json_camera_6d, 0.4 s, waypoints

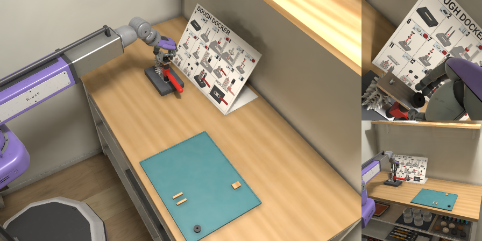R -64 -266 1516, -1 64 77, 85 -39 34, 33, tips 15 24 122, 23 71 123, 7 71 123, -8 32 78, -18 32 70. Base. Camera 1172, 0 -63 -78
{"arm": {"position": [-0.064, -0.266, 1.516], "rotation": [-0.519, -0.656, 0.548, 0.855, -0.394, 0.337], "gripper": 0.033, "thumb": [0.015, 0.024, 0.122], "index": [0.023, 0.071, 0.123], "middle": [0.007, 0.071, 0.123], "ring": [-0.008, 0.032, 0.078], "little": [-0.018, 0.032, 0.070]}, "base": [0.000, 0.000, 0.000]}

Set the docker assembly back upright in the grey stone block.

{"arm": {"position": [-0.063, -0.266, 1.516], "rotation": [-0.830, -0.430, 0.356, 0.558, -0.644, 0.524], "gripper": 0.033, "thumb": [0.016, 0.024, 0.122], "index": [0.023, 0.071, 0.123], "middle": [0.007, 0.072, 0.123], "ring": [-0.008, 0.031, 0.078], "little": [-0.018, 0.032, 0.070]}, "base": [0.000, 0.000, 0.000]}
